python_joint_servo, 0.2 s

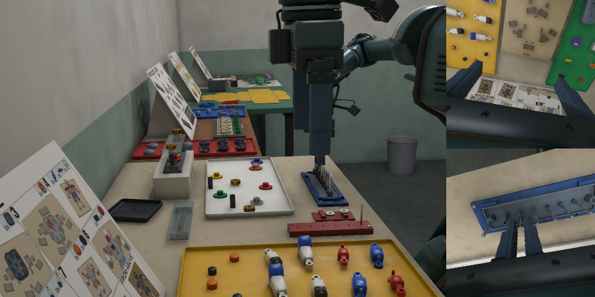R joints 66 80 -84 138 -106 81 -123, 287 -290 70, 0 0 -100, -3 100 0, 12. L joints -25 124 31 97 121 -88 23, 426 375 305, 0 0 -100, 0 100 0, 110. Torso joints 382. Base. Camera 514 904 429, 2 -97 -26, -100 -1 -4
right.servo_j([1.144, 1.402, -1.459, 2.404, -1.850, 1.419, -2.151])
right.gripper.move(0.012)
left.servo_j([-0.436, 2.172, 0.543, 1.701, 2.107, -1.528, 0.409])
left.gripper.move(0.110)
torso.move(0.382)
base.move(0.000, 0.000, 0.000)

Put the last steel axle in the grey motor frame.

right.servo_j([1.188, 1.408, -1.413, 2.431, -1.779, 1.475, -2.142])
